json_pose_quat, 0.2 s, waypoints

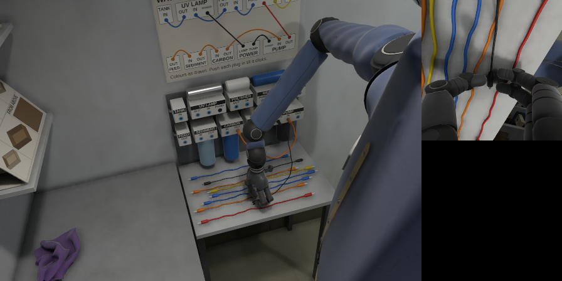R 494 -520 737, -1 1 -100, -81 58 2, 18, tips 0 -21 159, 15 19 161, -15 19 161. Base. Camera 155 474 1883, 38 -70 -61, -91 -41 -9
{"arm": {"position": [0.494, -0.520, 0.737], "rotation": [0.004, 0.458, -0.889, -0.007], "gripper": 0.018, "thumb": [0.000, -0.021, 0.159], "index": [0.015, 0.019, 0.161], "middle": [-0.015, 0.019, 0.161]}, "base": [0.000, 0.000, 0.000]}

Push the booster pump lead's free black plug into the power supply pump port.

{"arm": {"position": [0.494, -0.521, 0.727], "rotation": [0.001, 0.457, -0.889, -0.005], "index": [0.015, 0.019, 0.160], "middle": [-0.015, 0.020, 0.160]}}
